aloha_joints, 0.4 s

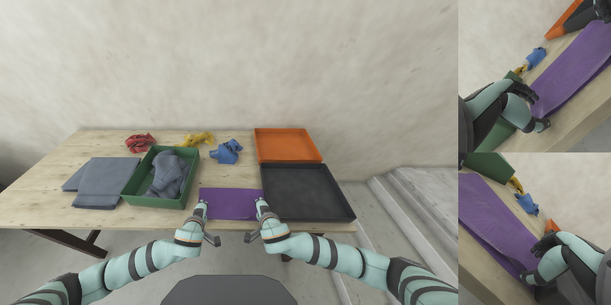R joints 24 39 -63 121 12 -94 106, 390 -117 825, 26 0 -97, 97 0 26, 39, tips 13 13 104, 18 65 105, 3 65 105. L joints 19 33 -59 120 7 -94 100, 381 98 824, 26 0 -96, -96 0 -26, 40, tips 13 -13 104, 18 -65 105, 4 -66 105. Torso joints 293. Base. Head 0 40. Camera 115 0 1429, 71 0 -70, 0 -100 0
[0.324, 0.569, -1.029, 2.098, 0.129, -1.645, 1.753, 0.49, 0.013, -0.013, 0.104, 0.018, -0.065, 0.105, 0.004, -0.066, 0.105, 0.425, 0.684, -1.103, 2.112, 0.206, -1.637, 1.858, 0.49, 0.013, 0.013, 0.104, 0.018, 0.065, 0.105, 0.003, 0.065, 0.105, 0.293, 0.000, 0.000, 0.000, 0.000, 0.699]

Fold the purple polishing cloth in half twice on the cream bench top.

[0.309, 0.542, -0.955, 2.190, 0.307, -1.807, 1.709, 0.50, 0.013, -0.014, 0.105, 0.018, -0.065, 0.105, 0.004, -0.066, 0.105, 0.426, 0.686, -1.042, 2.197, 0.386, -1.757, 1.829, 0.49, 0.013, 0.014, 0.104, 0.017, 0.065, 0.105, 0.003, 0.065, 0.105, 0.293, 0.000, 0.000, 0.000, -0.001, 0.699]
